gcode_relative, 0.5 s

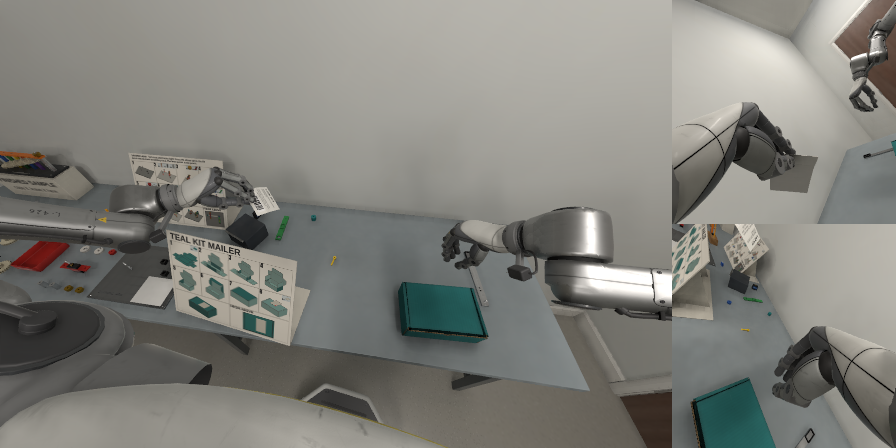R 492 -186 317, 1 0 -100, 70 71 0, 10, tips 16 37 134, 25 64 136, 6 63 135, -11 64 132. L 492 341 400, 47 -61 -63, -39 50 -78, 0, tips 17 -42 134, 25 -54 136, 6 -57 135, -11 -51 131. Base. Head 14 49. Camera 130 21 792, 64 16 -75, 25 -97 0

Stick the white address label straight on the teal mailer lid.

T1 G91 G1 X-0.1 Y-0.4 Z0.0 A0.0 B0.0 C0.0 S9.9
T2 G91 G1 X0.0 Y-0.3 Z0.1
M100 (base) -29.8 -155.2 0.0
